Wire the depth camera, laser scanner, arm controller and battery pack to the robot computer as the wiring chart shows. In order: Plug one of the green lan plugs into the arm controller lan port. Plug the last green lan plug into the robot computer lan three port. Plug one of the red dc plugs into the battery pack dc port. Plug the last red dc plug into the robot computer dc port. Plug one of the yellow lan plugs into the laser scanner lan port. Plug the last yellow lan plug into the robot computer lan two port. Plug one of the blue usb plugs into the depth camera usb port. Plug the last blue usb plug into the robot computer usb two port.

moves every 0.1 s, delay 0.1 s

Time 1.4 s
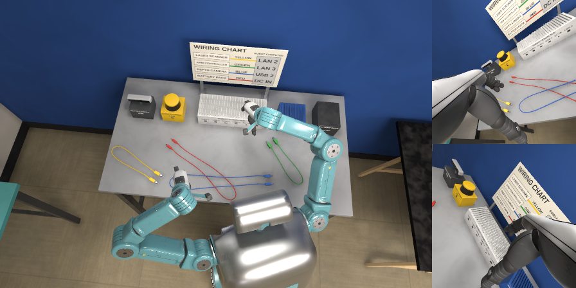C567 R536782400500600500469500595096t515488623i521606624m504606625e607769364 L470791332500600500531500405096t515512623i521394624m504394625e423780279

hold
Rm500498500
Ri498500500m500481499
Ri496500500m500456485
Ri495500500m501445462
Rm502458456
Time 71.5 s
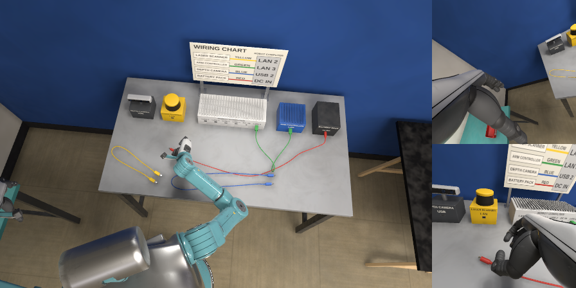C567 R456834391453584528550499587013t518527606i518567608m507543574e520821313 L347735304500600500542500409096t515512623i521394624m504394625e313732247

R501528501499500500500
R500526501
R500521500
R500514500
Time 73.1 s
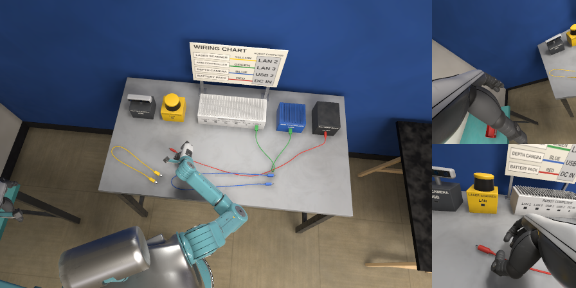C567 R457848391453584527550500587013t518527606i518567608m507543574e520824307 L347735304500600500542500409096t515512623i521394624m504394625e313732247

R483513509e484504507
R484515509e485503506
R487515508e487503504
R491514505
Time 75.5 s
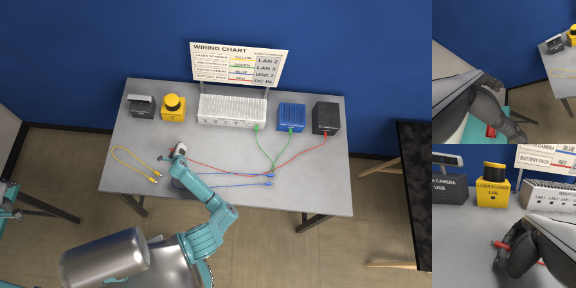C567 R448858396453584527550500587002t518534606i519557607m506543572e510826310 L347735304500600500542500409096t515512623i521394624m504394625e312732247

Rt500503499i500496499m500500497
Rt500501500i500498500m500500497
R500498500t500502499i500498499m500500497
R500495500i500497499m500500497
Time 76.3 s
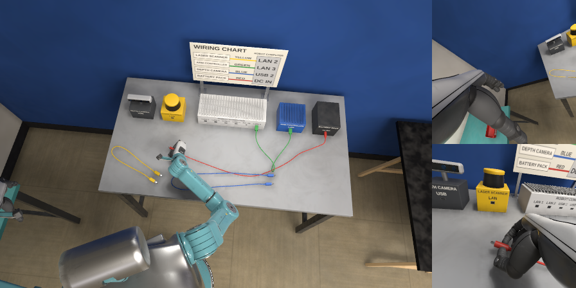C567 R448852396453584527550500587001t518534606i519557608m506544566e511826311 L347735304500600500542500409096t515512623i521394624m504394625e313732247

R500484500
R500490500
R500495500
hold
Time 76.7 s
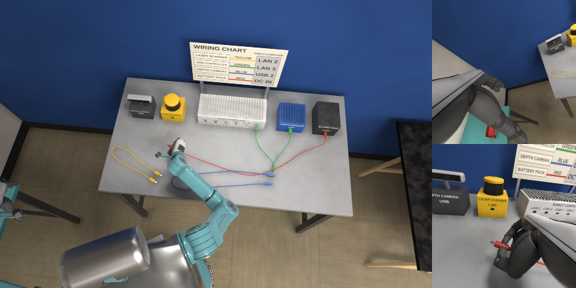C567 R448846396453584527550500587001t518534606i519557608m506544567e511825313 L347735304500600500542500409096t515512623i521394624m504394625e313732247

hold
hold
R507494501500505500500t500502499i500496498
R517487502500509500500t500504498i500495497m500501499e504498502
R529483502500513499500m500501498e509496501
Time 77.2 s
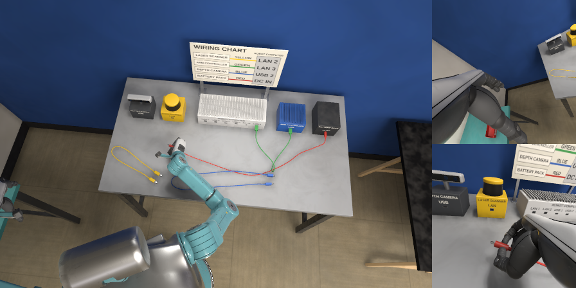C567 R449845396454584528552500585001t518534606i519557608m506544567e511825313 L347735304500600500542500409096t515512623i521394624m504394625e313732247

R540483502500515499500t500505498i501494497m500500497
R550485502499516499500m500500497
R556488502499517499500t501506498i501493497
R559491502499517499500t501505498i501494498m500501498e523493493
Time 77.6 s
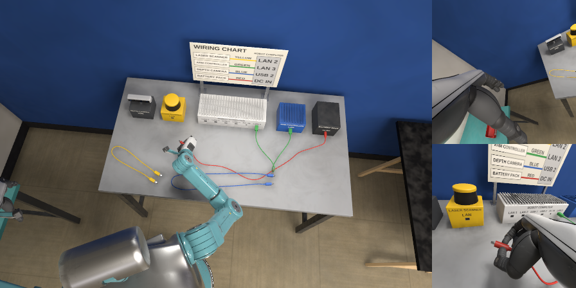C567 R465838398461584537568500573001t518534606i519556608m507544564e516823312 L347735304500600500542500409096t515512623i521394624m504394625e312732247

R560494503500516499500t501507497i501494497e523492492
R560497503500516499500t501505498i501495497e521493491
R560500504499517499500e517494491
R560503505499518499500e514494493
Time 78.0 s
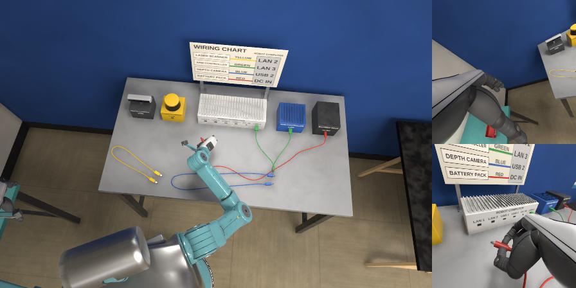C567 R491835399471585544583500555001t518534606i519556608m507545562e525820309 L347735304500600500542500409096t515512623i521394624m504394625e312732247

R559506506499518499500e511494496
R558509508499520499500t500507497i501494497e506496500
R557512511499522499500t500506497i501495497e500497506
R553517516499525499500t500507497i501494497e491498515
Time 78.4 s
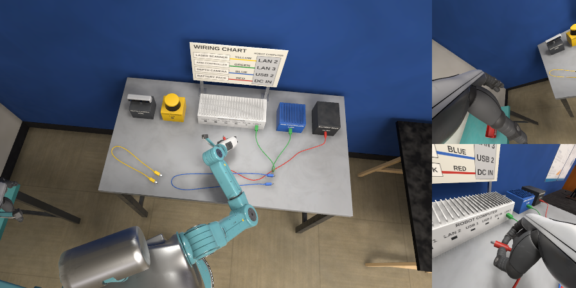C567 R516838402484586549595500531001t518534606i519556608m507545562e530818307 L347735304500600500542500409096t515512623i521394624m504394625e312732247

R546521520498527500500t501508497i502493496
R532519521498525500500t501509496i502492495
R519515520499521499500t502510495i502491494
R509511519500514499500t501511495i501490494
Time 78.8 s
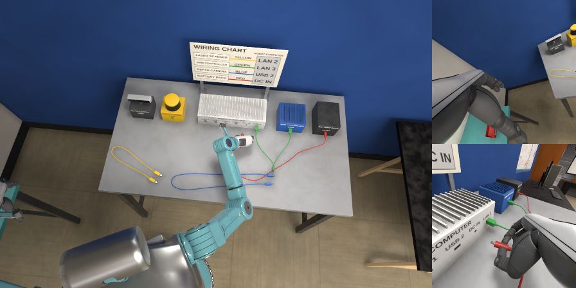C567 R536845409501587549600501496001t518535606i520556608m507545562e524817316 L347735304500600500542500409096t515512623i521394624m504394625e313732247

R504507518500507499500
R502504515
R501501511t502509495i502491495
R500500506t501505497i501494497
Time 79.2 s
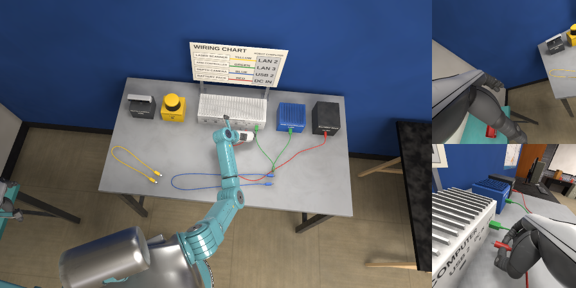C567 R539849416509587548598500482001t517535606i519556608m507545562e517813325 L347735304500600500542500409096t515512623i521394624m504394625e313732247

Rt501504498i501495498
hold
hold
R501501504501498500500
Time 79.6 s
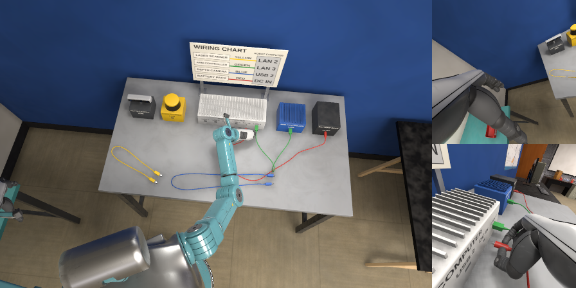C567 R540849418509587548598500482001t518534606i519556608m507545562e516813326 L347735304500600500542500409096t515512623i521394624m504394625e313732247

R501501507502497500500
R501501508
R501500506
R500500504
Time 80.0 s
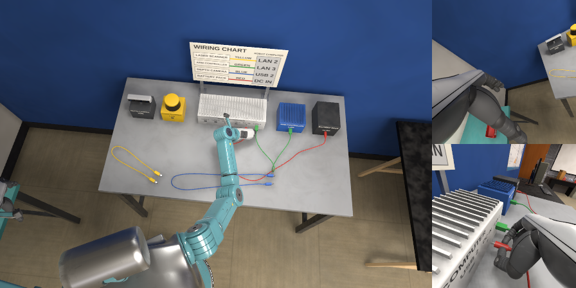C567 R540849420508586550599500485001t518534606i519556608m507545562e516812327 L347735304500600500542500409096t515512623i521394624m504394625e313732247

R500500503
R499500503499501500500
R499499503499503500500
R499500503503503500500
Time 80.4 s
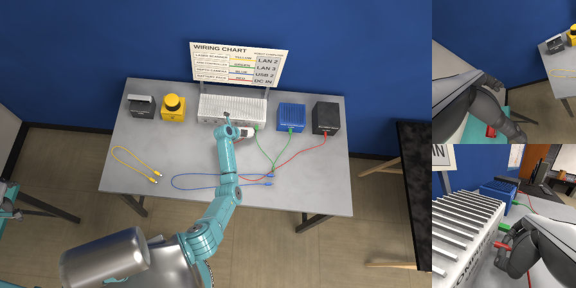C567 R540849422508587549599500485001t518534606i519556608m507545562e514811329 L347735304500600500542500409096t515512623i521394624m504394625e313732247

R500502503507501499500t501505498
R501502503506496499500t501507497i501493496
R502501503502493500500
R501499503497496500500t502509496i502492495
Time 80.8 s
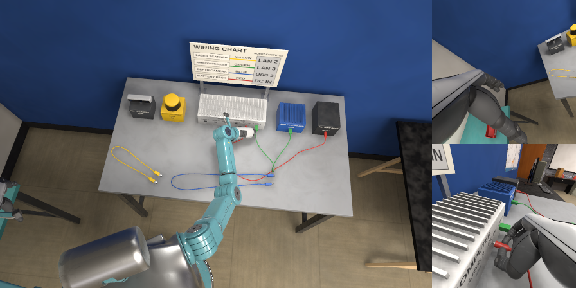C567 R540850422509584554599500484001t517534606i519556608m507545562e514812328 L347735304500600500542500409096t515512623i521394624m504394625e313732247

R500498503495501500500t502510496i502491495
R499498503496502500500t502511495i502490494
hold
hold
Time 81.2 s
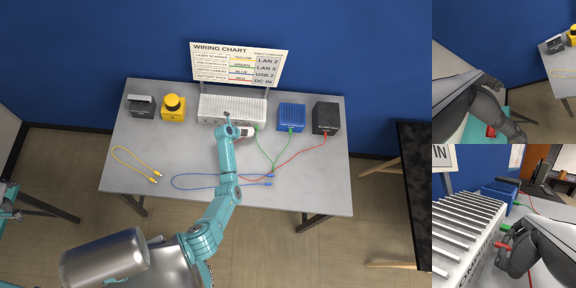C567 R540849423508586550599500485001t517535606i519556608m507545562e514811329 L347735304500600500542500409096t515512623i521394624m504394625e313732247

hold
R500499503496500501500t503515492i503485491m500500501
R499498504493501501500t504518490i504483489
R498498504497504500500t504519489
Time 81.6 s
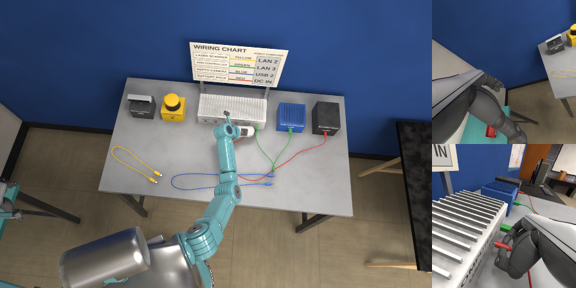C567 R540849423507587548599500485001t517535606i519556608m507545563e514810330 L347735304500600500542500409096t515512623i521394624m504394625e313732247

R497500505503506500500
R498502506508503499500i504482488m500500499
R499502506509498499500
R501501507507493499500
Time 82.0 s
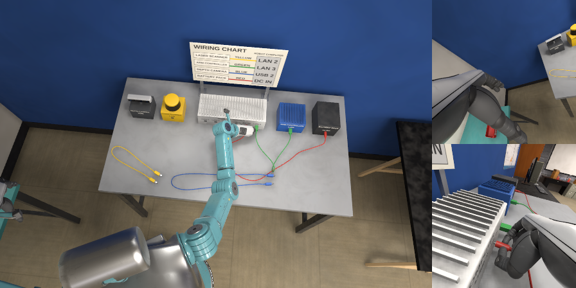C567 R540849423510587549598500479000t517536606i519556608m507545563e511809332 L347735304500600500542500409096t515512623i521394624m504394625e313732247

R502499508503491500500
R501497508497492500500
R500496509492495501500
R499496510492500501500
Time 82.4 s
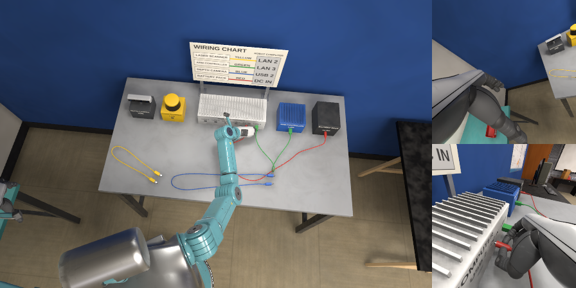C567 R540850424506585553599500489000t516536606i519556608m507545562e515811328 L347735304500600500542500409096t515512623i521394624m504394625e313732247

R497497508494505501500
R497498507500504500500
R498499506505501499500
R499500503506499499500
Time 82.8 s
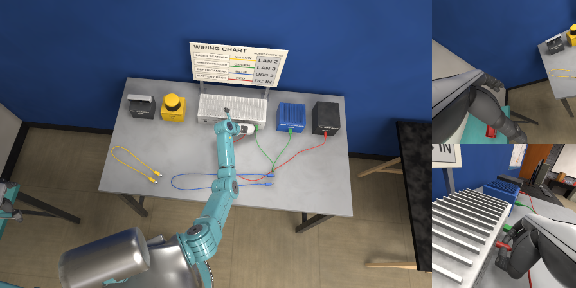C567 R540849425507589545599500485000t516536605i519556608m507545562e511807334 L347735304500600500542500409096t515512623i521394624m504394625e313732247

R499500500
R499499500
hold
hold
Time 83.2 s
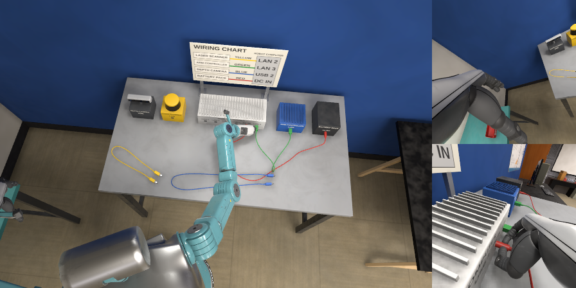C567 R540849424508586550599499485000t517536606i519556608m507545562e513809331 L347735304500600500542500409096t515512623i521394624m504394625e313732247

R499500499e504498500
R499500498e505499498
Re503501499
hold
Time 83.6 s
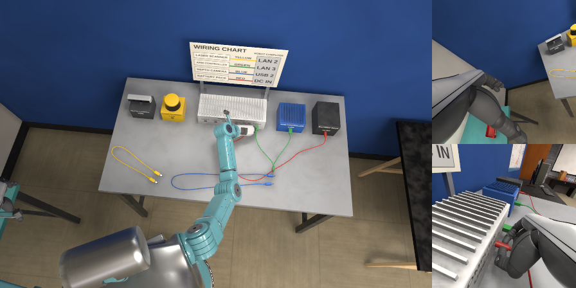C567 R540849424508586550599499486000t518536606i519556608m507545562e514809330 L347735304500600500542500409096t515512623i521394624m504394625e312732247

Rt502518489
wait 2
Rt501510495i502490495
R499500500t501500500i500499500
Rt500499500i500501500
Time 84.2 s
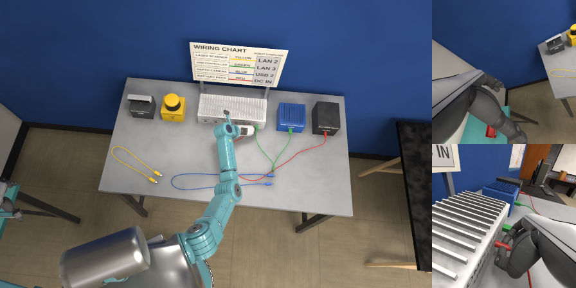C567 R540849424508586550599500486000t518535606i519556608m507545562e514809330 L347735304500600500542500409096t515512623i521394624m504394625e313732247

Rt500498500i500502500
R499496497t500498500i500502499
R499490494t500497499i500502499
R499484490501497500500t500496500i499505499m500499504
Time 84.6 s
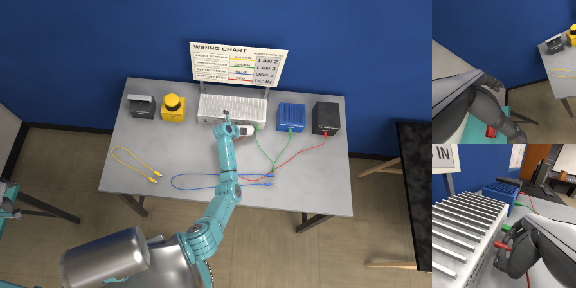C567 R540848423508586550599500486004t518533606i519559608m507545562e515809330 L347735304500600500542500409096t515512623i521394624m504394625e313732247

R499481489502493500500t500498500m500498507
R499481489505483500500i499503500m500499508
R497482490507473500500m500500507
R491480488508467500500m500500505
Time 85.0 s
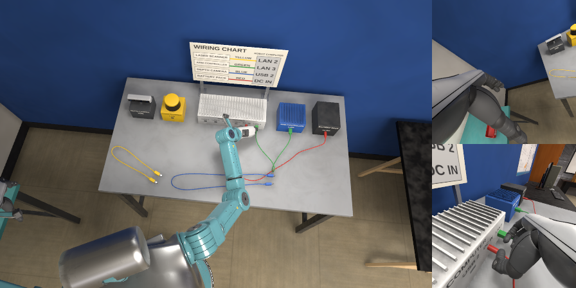C567 R539841419499584555600500503008t518530606i518564608m507543570e522812322 L347735304500600500542500409096t515512623i521394624m504394625e313732247

R484478485509465501500
R475477481509465503500e538491458
R467477478508466504500m500500501e533487462
R458478474507466505500
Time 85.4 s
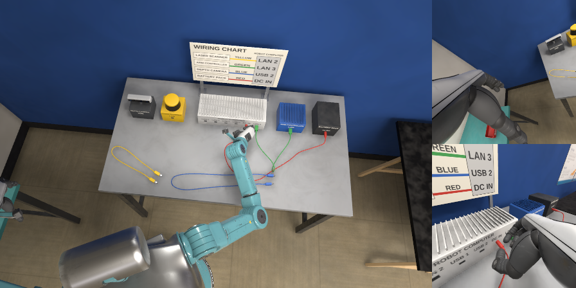C567 R529831412469576557587498550008t518530606i518564608m507543573e539812305 L347735304500600500542500409096t515512623i521394624m504394625e313732247

R452479471507467506500
R448481470506469507500
R446483470505471507500
R445486470504473506500e513485490
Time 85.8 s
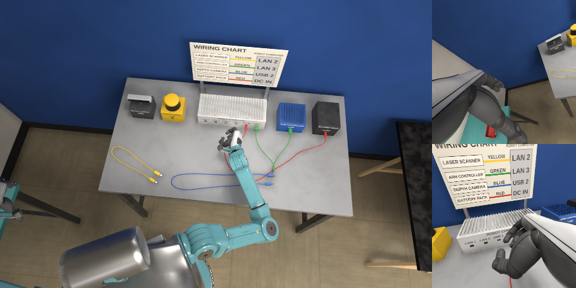C567 R508823400441568542556497583008t518530606i518564608m507543574e547807292 L347735304500600500542500409096t515512623i521394624m504394625e312732247

R445487470503474506500
R444489470502474507500
R444490470501474507500
R444490471501473508500
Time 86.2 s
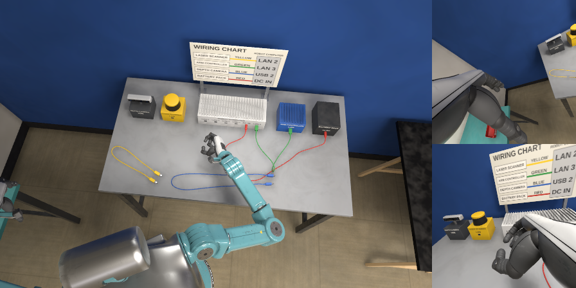C567 R484817386423561519522497597008t518530606i518564608m507543574e552801290 L347735304500600500542500409096t515512623i521394624m504394625e313732247

R444490472501473508500
R451492476500474507500
R461494481499476507500
R473495488499483505500
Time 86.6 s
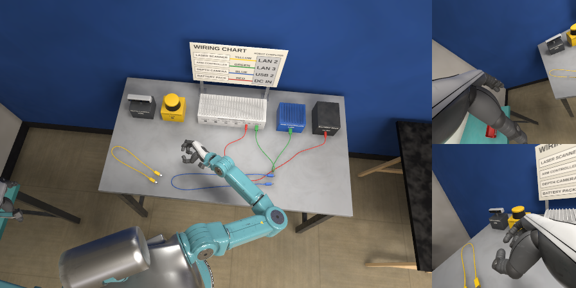C567 R462813373416554489485497599008t518530606i518564608m507543574e554794298 L347735304500600500542500409096t515512623i521394624m504394625e313732247

R483495493500490503500
R491497496
hold
hold
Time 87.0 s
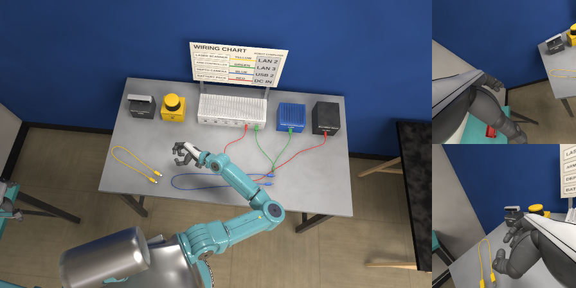C567 R455812370416550478472496596008t518530606i518564608m507543574e552793304 L347735304500600500542500409096t515512623i521394624m504394625e313732247

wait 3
Li499500500m500507500
Li497500500m500533494
Li495500500m501555473
Li495500500m502551457
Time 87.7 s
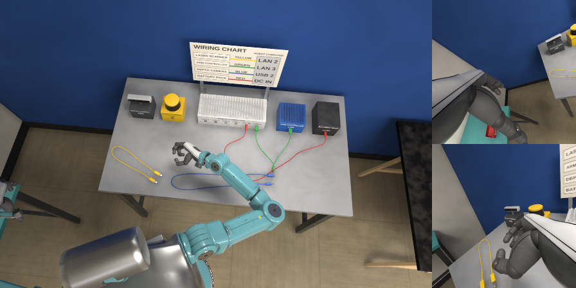C567 R455812370416550478473496596008t518530606i518564608m507543574e552793304 L347735304500600500542500409092t515512623i519394624m504416623e313732247

Lm501528460
Lm500509475
Lm501502490
Lm500501495
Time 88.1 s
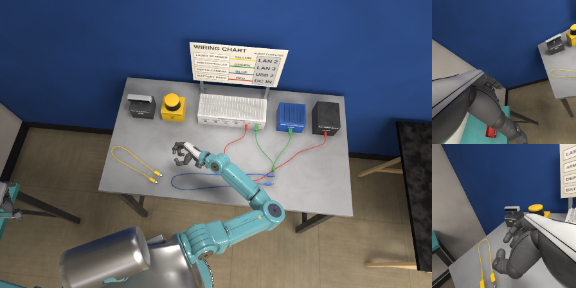C567 R455812370416550478473496596008t518530606i518564608m507543574e552793304 L347735304500600500542500409072t515512623i515395624m506456578e313732247

hold
Lm500500499 B500499498
B501495492
B503488481
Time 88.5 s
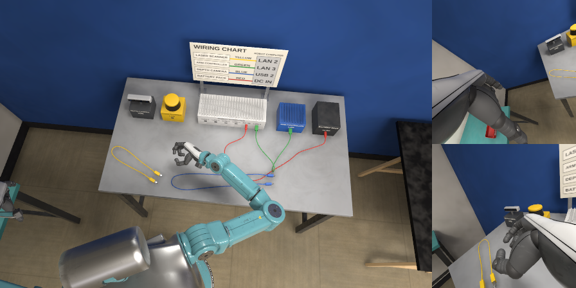C567 R456812370416550479473496596008t518530606i518564608m507543574e552793304 L347735305500600500541500409072t515512623i515395624m506456574e313732247

B506481469
B508475458
B509469449
B509464441
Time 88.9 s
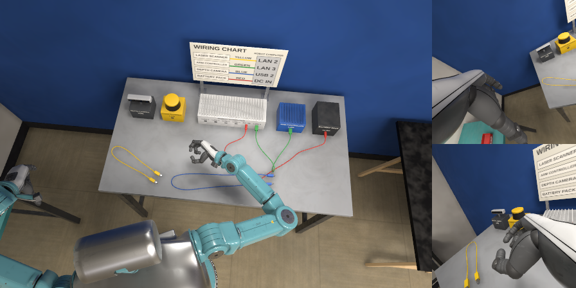C567 R477812374415550488483496599008t518530606i518564608m507543574e563793299 L362735320500600500532500405072t515512623i515395624m506456575e320732263

B510460434
B511457428
B511455425
B511453423
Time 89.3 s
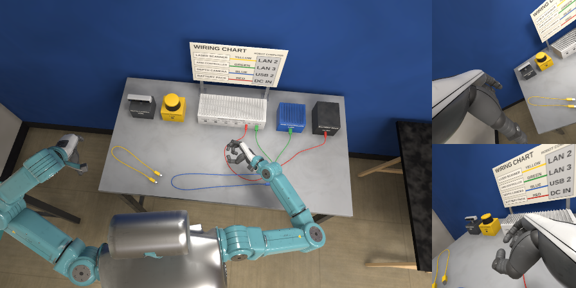C567 R519812374414550505504496600008t518530606i518564608m507543574e587793284 L395735345500600500511500401072t515512623i515395624m506456575e341732297

B511453423
B511454424
B511456427
B510460432
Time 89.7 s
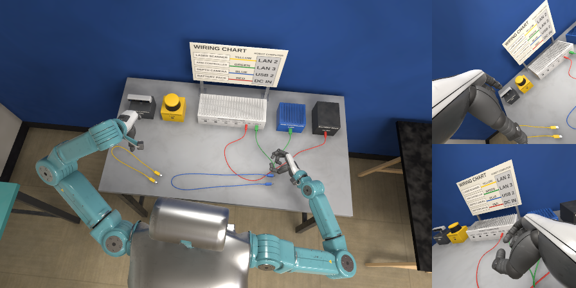C567 R565812364417550525527496596008t518530606i518564608m507543574e610793261 L438735365500600500488500401072t515512623i515395624m506456575e374732331

B509464439
B509468447
B508473456
B506480466
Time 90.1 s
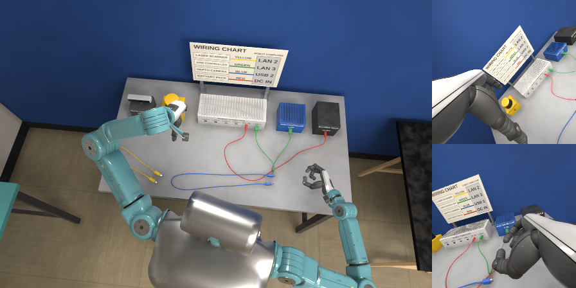C567 R598812349423550540544496590008t518530606i518564608m507543574e625793238 L473735373500600500471500404072t515512623i515395624m506456575e406732352

B504487477
B502493488
hold
hold
